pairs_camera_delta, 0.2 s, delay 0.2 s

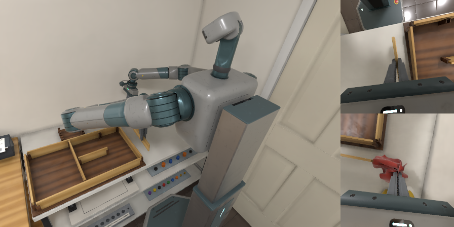R -313 -38 1348, -28 86 43, -59 -51 62, 3. L -166 147 1133, -12 82 56, -82 24 -52, 7. Base. Camera 855, 12 -82 -56

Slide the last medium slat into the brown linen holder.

R: position x=+0 y=+0 z=+0 rotation rx=+0.0 ry=+0.0 rz=+0.1 grip=+2 | L: position x=-23 y=-12 z=-53 rotation rx=-0.2 ry=-0.6 rz=+0.0 grip=-7 | base forward=+0 left=+0 turn_left=+0.0
